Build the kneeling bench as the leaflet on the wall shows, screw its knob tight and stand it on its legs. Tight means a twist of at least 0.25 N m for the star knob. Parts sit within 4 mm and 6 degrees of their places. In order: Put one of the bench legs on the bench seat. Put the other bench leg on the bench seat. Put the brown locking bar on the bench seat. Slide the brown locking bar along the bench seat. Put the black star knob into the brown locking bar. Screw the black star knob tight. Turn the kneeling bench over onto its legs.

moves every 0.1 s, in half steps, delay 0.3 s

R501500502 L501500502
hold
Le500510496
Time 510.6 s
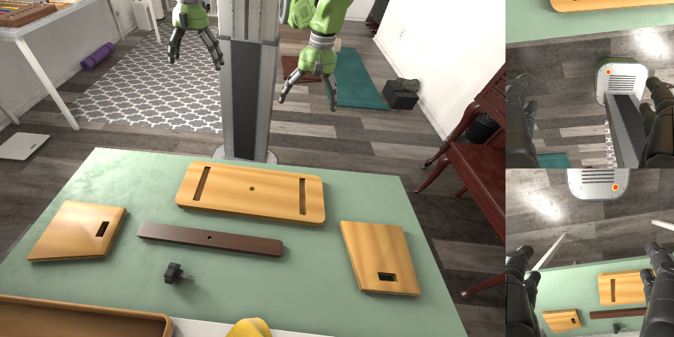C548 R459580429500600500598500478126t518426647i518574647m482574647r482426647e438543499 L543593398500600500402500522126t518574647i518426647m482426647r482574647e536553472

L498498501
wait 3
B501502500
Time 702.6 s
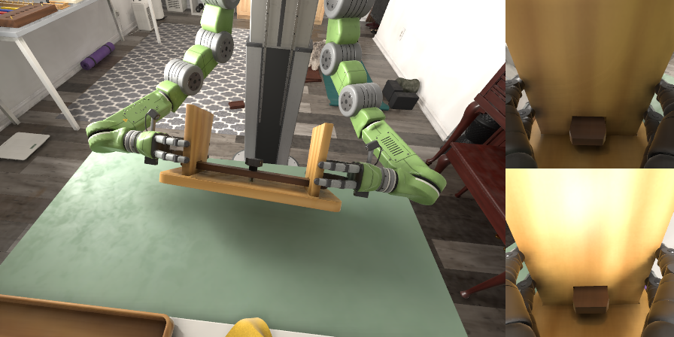C548 R467607357599500483487431428126t518422643i518579643m482574645r482426646e447595432 L542607344401499517512568572126t518578643i518422643m482426645r482574646e585596408

R503486501465500505500 L499486503465500505500
R503486501466500507500 L497486503465500505500
R503484501464502508500 L496486501465500505500
R503486501464502506500 L498486501465500505500
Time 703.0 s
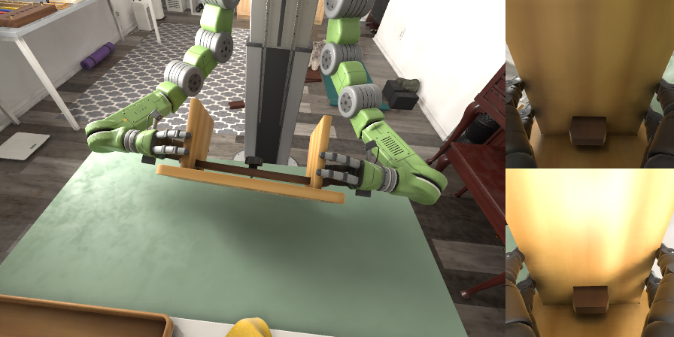C548 R467606357599500483491416446126t518422643i518578643m482574646r482426646e447596432 L542607344401499517509584554126t518578643i518422643m482426645r482574646e585597408

R503488501464500506500 L499488503465500503500
R503486501464500508500 L497488503465500505500t500462508i500554507m500547506r500448505
R503486501464500508500 L497488503465500505500
R503488501464500506500 L499488503465498505500
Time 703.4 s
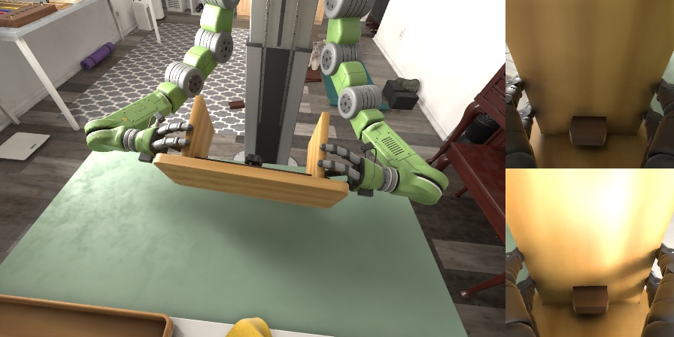C548 R467606357598500483494406467126t518422643i518578643m482574646r482426646e447597433 L541606343402499517505594533126t518578643i518422643m482426645r482574645e585597408

R504488500464500506500 L499488503465498505500
R503486503466502507500t500537508i500448507m500448505r500559504 L497490503465500505500
R503486503464502506500 L497488503463500504500
R503488501464500506500 L497488503465500503500
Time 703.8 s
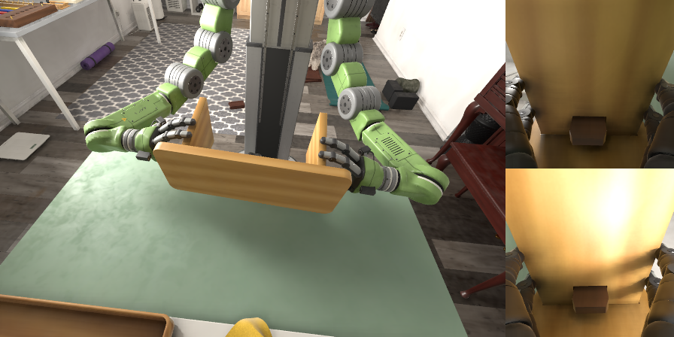C548 R467605356599500483498400491126t518422643i518578644m482574646r482426646e447598432 L541605343401499517501599510126t518578643i518422644m482426645r482574645e585598408

R503488501465500505500 L498490501465498505500t500461507m500546505
R503488501465500505500 L498490501465498505500
R503488501464500506500 L499490503465498505500
R503486501464502506500 L499488503464500506500
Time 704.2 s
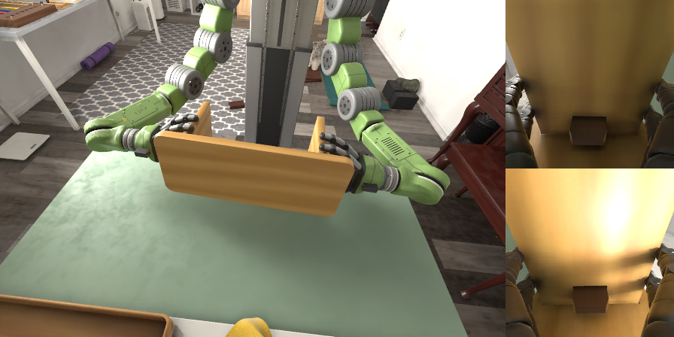C548 R467605356599500483503401514126t519421643i518578644m482574646r482426646e447599432 L541605343402500518497599486126t518578643i518422643m482426645r482574646e585599407

R503488503464502506500 L499490503464500506500
R503488503464500506500 L497488503465498503500
R503488501465500505500 L497488503465498505500
R504488500465500505500 L499490503465498505500
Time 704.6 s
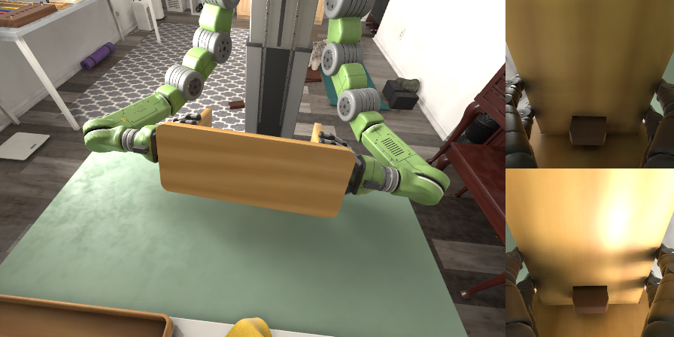C548 R467605356599500483506406534126t519421643i518578644m482574646r482426645e447600432 L541605342402499518493594466126t518578643i518422643m482426645r482574646e585600407

R504488500465500505500 L498490501465498505500
R504488500464500506500 L499490503465498505500
R503488501464502506500 L497490503464498506500
R503488503465500505500t500538507i500449507m500449505 L497490503465498505500
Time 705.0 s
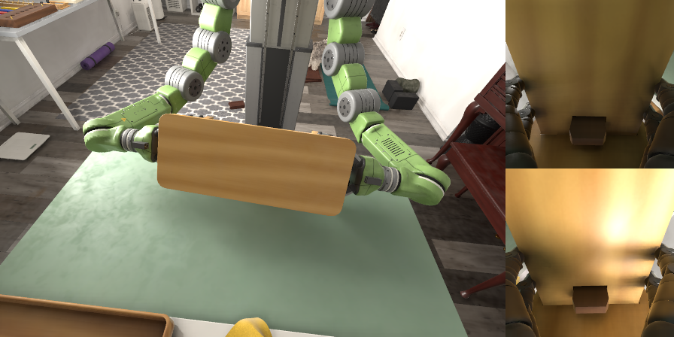C548 R467605356599500483510419558126t519421643i518578644m482574646r482426646e447600432 L541605342402500518489581443126t518578643i518422643m482426645r482574646e585600407

R503488503465500505500 L497490503465498505500t500460507r500449505
R504488500465500505500 L499490503465498505500
R505490502465500505500 L499490503465498505500
R505492502465500505500 L498492501465498505500
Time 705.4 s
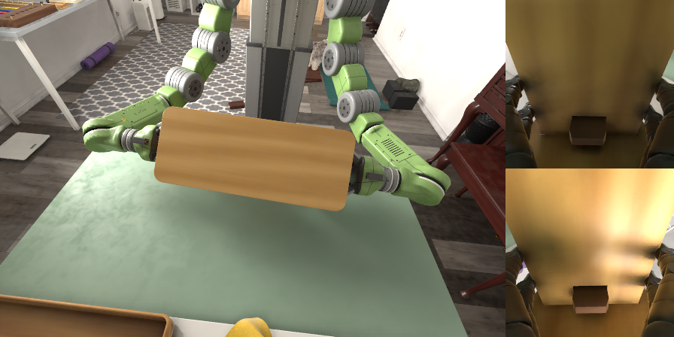C548 R467605355599501483513434574126t519421643i518578643m482574646r482426646e447601431 L541605342402499518486567427126t518578644i518422643m482426645r482574646e585601407

R503496503465500505500 L498496501465498505500
R503498501465500505500 L497500503465498505500
R503500501467500504500 L497502503467498504500
R503500501469500504500 L499502503470498506500
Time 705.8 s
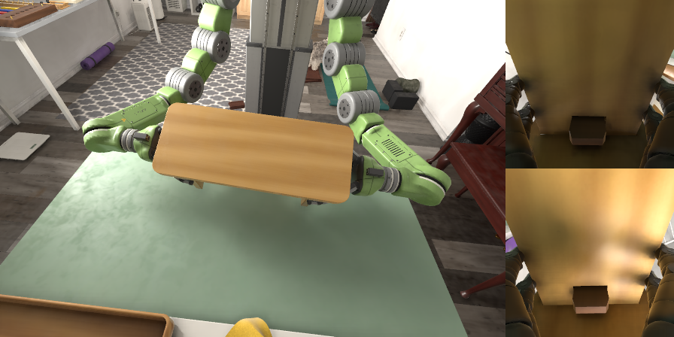C548 R467605355599501483516456588126t519422643i518578643m482574645r482426646e447601431 L541605342402500518484544412126t519578644i518421643m482426645r482574646e585601406

R504500500471500503500t499538507r500560503 L499500503472498505500
R505502502474500504500 L499502503474498504500
R503504503478500504500 L499504503478498504500
R503504503482500503500 L497504503482498503500
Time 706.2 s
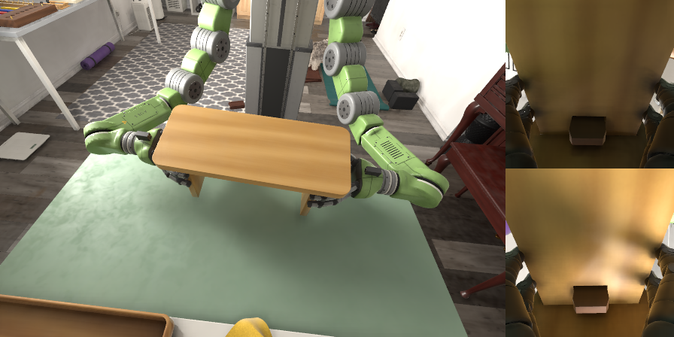C548 R466607355598501482517478596126t519422643i518579643m482574645r482426646e446602431 L541607341402500518483523404126t519578644i518421643m482426645r482573646e585602406

R503504501486500501500 L497504503486498503500
R504504500487500501500 L499504503488498503500
R505506502491500499500 L499506503492498501500
R503506503494500500500 L499506503
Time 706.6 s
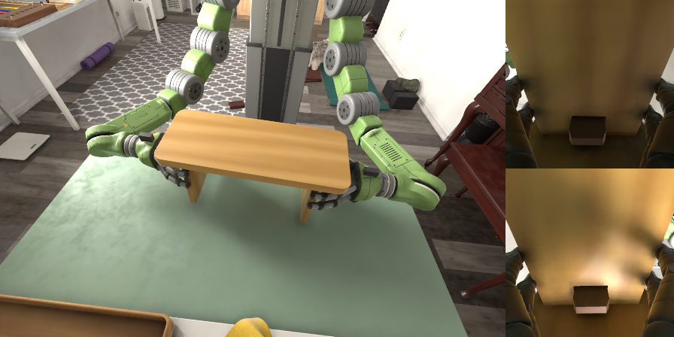C548 R467609355598501482518492598126t518422643i518579643m482574645r482427646e446603431 L541609341402500518482508402126t519577644i518421643m482426645r482573646e585602406

R503500503 L497502503496498501500
hold
Lt499459507i501555507m501546506r501451505
hold
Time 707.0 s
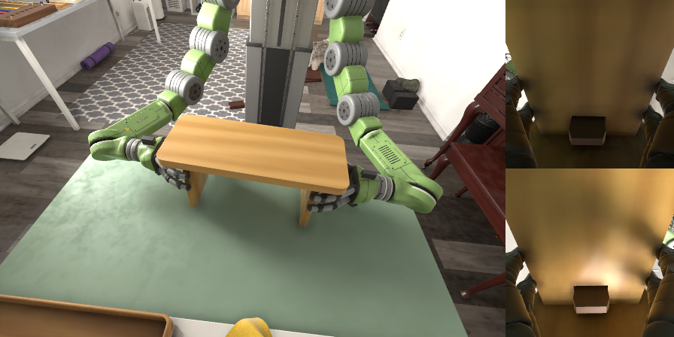C548 R467613355598500482518499598126t518422644i518579643m482575645r482427646e446603431 L541613341402500518482501402126t518577644i518421643m482425645r482573646e585602406

hold
R503494503 L499492503
R503496503 L499496503
R503500503 L499500503
R503502501 L499500503
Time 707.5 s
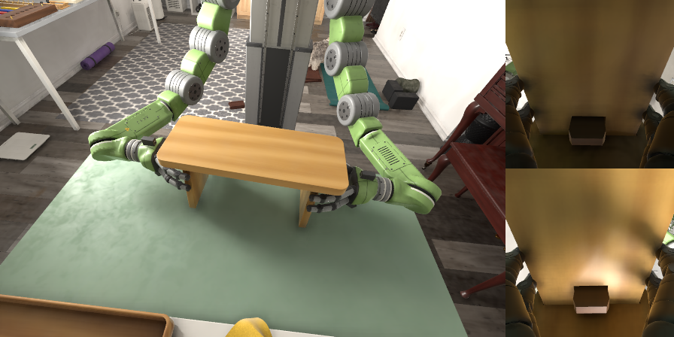C548 R466613355598501482518500598126t518422644i518579643m482575645r482427646e446603431 L541614341402500518482500402126t518577644i518421643m482425645r482573646e585603406

R503502501 L499500503
R503498503 L499500503
R503498503 L499500503
R503498503 L499498503
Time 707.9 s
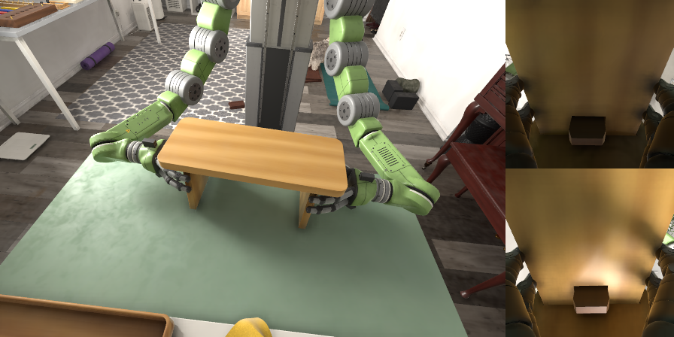C548 R466615355598501482518500598126t518422644i518579643m482575645r482427646e446603431 L541615341402500518482500402126t518577644i518421643m482425645r482573646e585603405

R503498503 L499496503
R503496503 L499496503
R503494503
R503494503 L499494503
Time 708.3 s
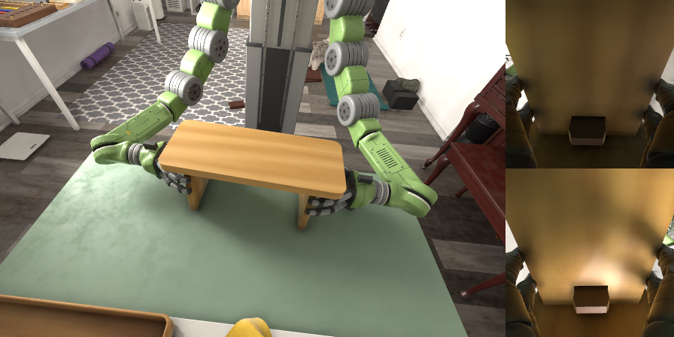C548 R466617355598501482518500598126t518422644i518579643m482575645r482427646e446603430 L541617341402500518482500402126t518577644i518421643m482425645r482573646e585603405

L499496503
R503492501
L499496503
hold
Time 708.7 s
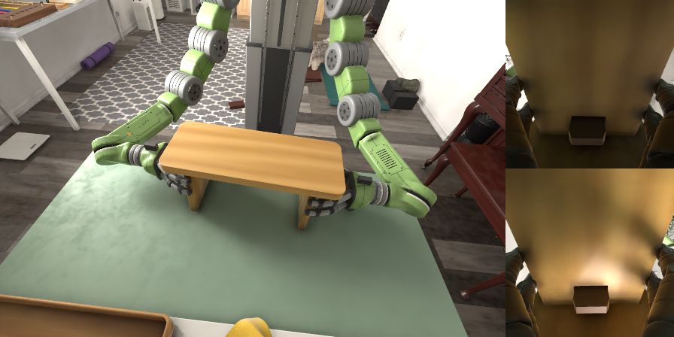C548 R466618355598501482518500598126t518422644i518579643m482575645r482427646e446604431 L541618341402500518482500402126t518577644i518421643m482425645r482573646e586602405

hold
Rt500519506i500475508m500475507r500530507 Lt500479506i500528508m500523506r500476506
Rt501500500i500500501m500500501r500500501 Lt501500500i500500501m500500501r500500501
Rt500499500i500501500m500500501r500499501 Lt500501500i500499500m500499500r500501500
Rt500499500i500500499m500500501r500499500 Lt500502500i500500499m500500501r500501500
Rt499499500i500500499m500499500 Lt499501500i500500499m500500501r500501500
R503498501t500498500i500501499m500500499r500500499 L499498503500500500500t500502500i500499499m500499500r500501500
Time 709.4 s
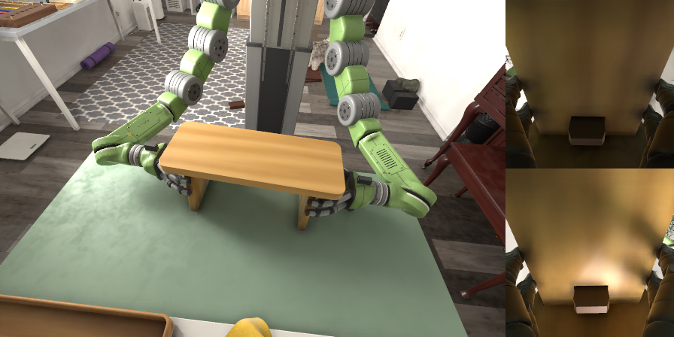C548 R466618355598500482518500598126t519421643i518581643m482577645r482425646e446603430 L541618341402500518482500402126t518578644i518419642m482423644r482574646e586602405

Rt500493496i500509494m500506496r500493496 Lt500507496i500491494m500494496r500507496
Rt500490493i500515490m500513491r500486490 Lt500510493i500485490m500488491r500514490
Rt500492493i500514491m500513491r500486491 Lt500509493i500486491m500488491
Rt500496496i500507495m500507494r500492494 Lt500504496i500492495m500493494r500508494
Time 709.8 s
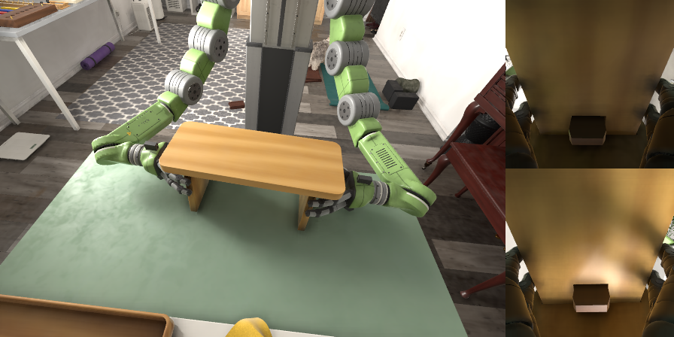C548 R467617355598500482518500598126t518419643i518583641m482579644r482423645e446603430 L541618341401500517483500401126t518581643i518417641m482421644r482578645e585602405

Rt500499499i500501499m500502498r500498498 Li500499500m500498498
Ri500497501 Li500503502
Ri500496502 Li500505502
Ri500496502 Li500505502
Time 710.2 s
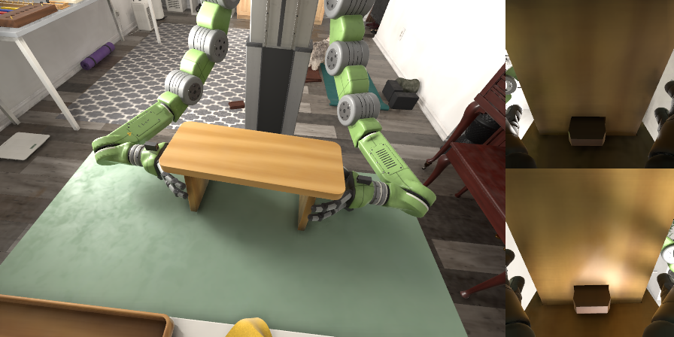C548 R467618355598500482518500598126t518409635i518597632m482591635r482409636e446603430 L541618341402500517483500402126t518591636i518403632m482409636r482590636e585602405

Ri500497502m500499501 Li500504502
hold
Ri500499501
R499498503m500501500r500499500 L503498501
R496498501 L505498502
R493498503t500499499i500501499m500501499r500499499 L509496501t500501499i500499499m500499499r500501499
R489498504 L513496499
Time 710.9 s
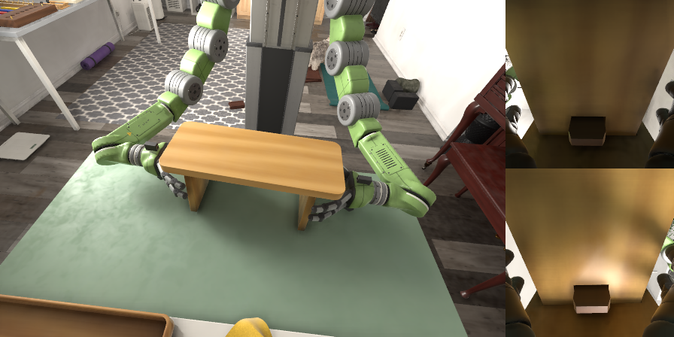C548 R467618355598500482518500598126t518409636i518590636m482590636r482410636e446603430 L541618341401500517483500401126t518591635i518410635m482409635r482591636e585602405

R483496505t500498499i500502499m500502499r500498499 L517496500t500502499i500498499m500498499r500502499
R479496506t500499499i500502499 L519496499
R477496507t500498499i500503499m500502499r500498499 L523496497t500502499i500497499m500497499r500502499
R475496508t500499499m500501499 L525496499
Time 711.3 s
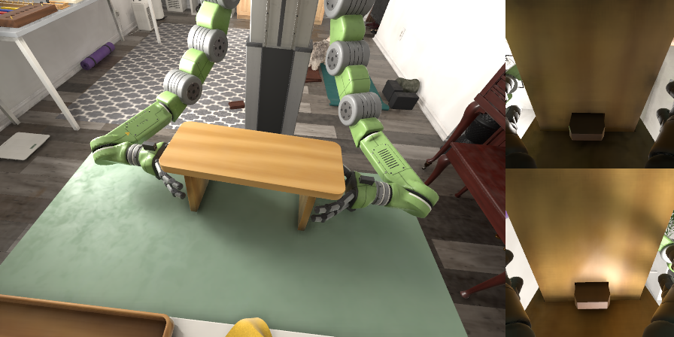C548 R465618355598500482518500598126t518408635i518591635m482591635r482409635e445603430 L543618341401500517483500401126t518592635i518409635m482409635r482591635e586602404

R474496510500502500500 L530494499500498500500
R471494514500506500500 L531494503500492500500
R469494519500510500500 L537494507500488500500
R465494527500512500500 L540496514500488500500
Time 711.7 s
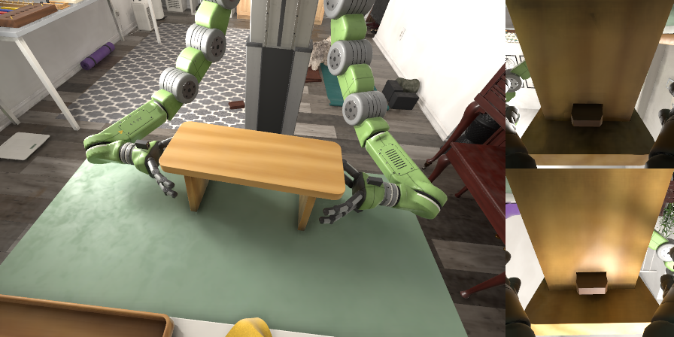C548 R461617356598500482518500598126t518406634i518594634m482594634r482407634e442601429 L547617340401500517483500401126t518594634i518406634m482406634r482593634e589599402

R465494531500514500500 L544496519500488500500
R466494533500514500500 L543494522500486500500
R468494534499514498500 L541494522500484500500
R474494536499516498500 L538492526500484500500
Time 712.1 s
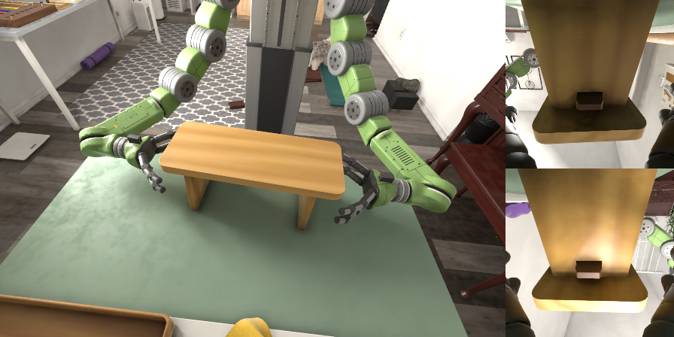C548 R453616359597500476524500597126t518406633i518595634m482594634r482406634e441602433 L555617341400500510490500400126t518594634i518406634m482405634r482594634e592602406

R477492539500520500500 L536492531499482503500
R479490545498522501500 L536492535499480503500
R481490551497520499500 L533492540500480500500
R484490552499520498500 L533488545500478500500
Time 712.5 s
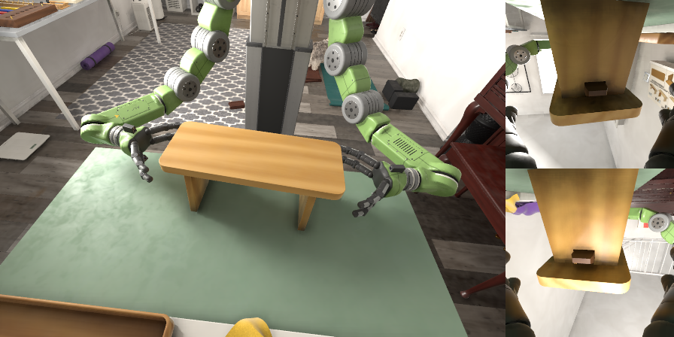C548 R447615366594500465535500594126t518406633i518595634m482594634r482406634e442607442 L564616345400501498502500400126t518594634i518406634m482405634r482594634e593607416

R485490555499520498500 L531488550501478502500
R490488560499520498500 L530488553499480503500
R491486564500520500500 L529486555499480503500
R494486567500520500500 L530486559500480500500
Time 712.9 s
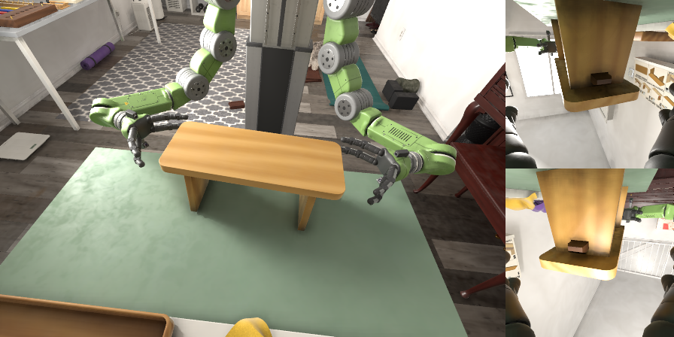C548 R442613375586501450550500586126t518406633i518595634m482594634r482406634e448613454 L571614352402501482518500402126t518594634i518406634m482405634r482594634e592613429

R496486564499518498500 L526486559500482500500
R499488556499516498500 L521488552499486503500
R501492540499510498500 L513492538499490503500
R501494525498506501500 L508496525500494500500
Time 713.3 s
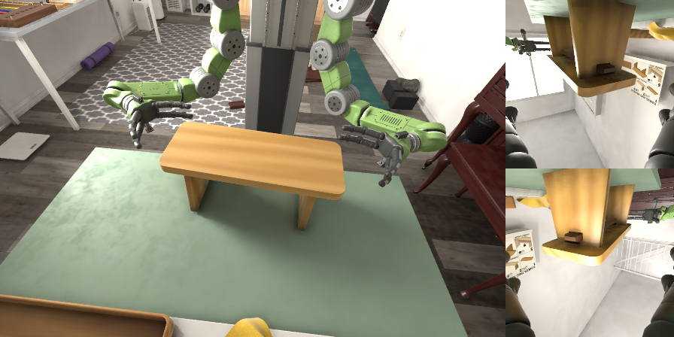C548 R440611386578501438562500578126t518406633i518595634m482594634r482406634e458617466 L577611362405501468532500405126t518594634i518406634m482405634r482594634e586617443

R499496513498502501500 L503496514500498500500
hold
R501500502
hold
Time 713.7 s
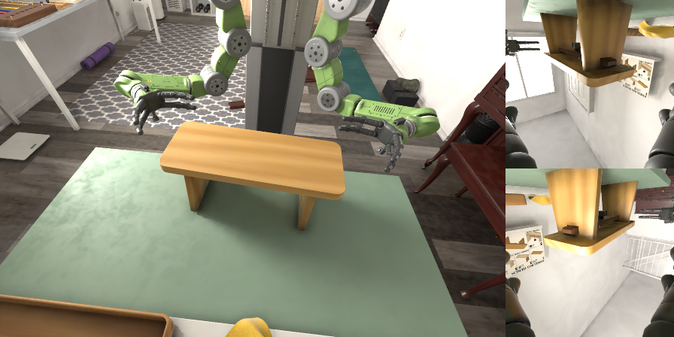C548 R439609397571500429571501571126t518406633i518595634m482594634r482406634e465618471 L581609372410501457543500410126t518594634i518406634m482405634r482594634e582618450

L501500502
hold
hold
hold
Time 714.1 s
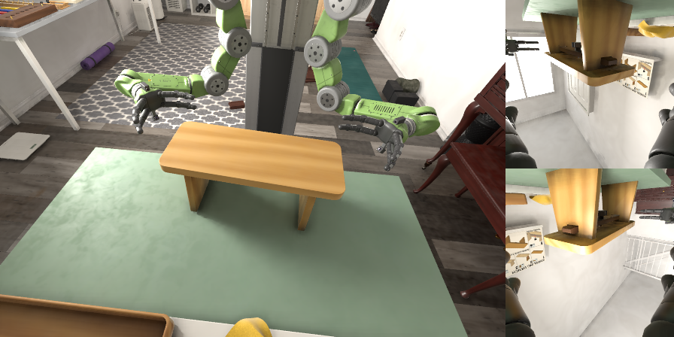C548 R439609398571500429571501571126t518406633i518595634m482594634r482406634e465618471 L582609372410500457543500410126t518594634i518406634m482405634r482594634e582618451

hold
hold
hold
hold
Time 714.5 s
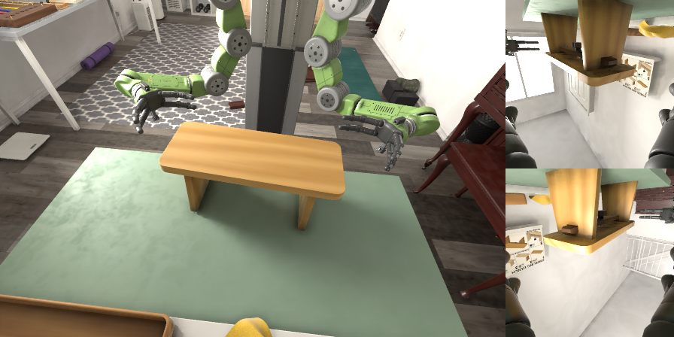C548 R439609398571500429571501571126t518406633i518595634m482594634r482406634e465618471 L582609372409500458542500409126t518594634i518406634m482405634r482594634e582618451

hold
hold
hold
hold
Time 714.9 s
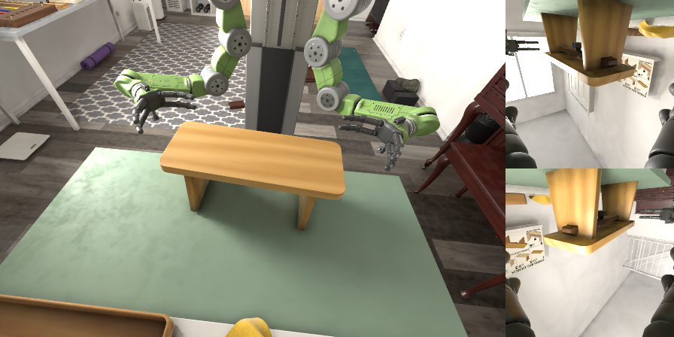C548 R439609398571500429571501571126t518406633i518595634m482594634r482406634e465618471 L582609372409500458542500409126t518594634i518406634m482405634r482594634e582618451

done
